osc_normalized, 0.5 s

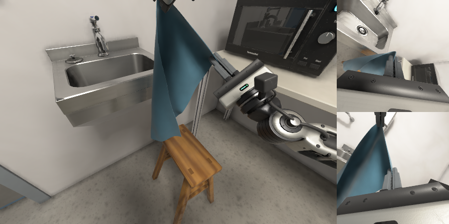R 487 -44 952, 69 62 38, 24 -69 68, 2. L 462 76 1067, 82 34 -47, 58 -53 62, 2. Head 10 40. Camera 124 15 1068, 75 13 -64, 17 -99 0

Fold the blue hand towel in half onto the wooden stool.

[0.031, -0.234, -0.010, -0.455, 0.107, 0.316, 1.00, -0.071, -0.104, -0.207, -0.435, 0.039, 0.205, 1.00, 0.000, 0.000]
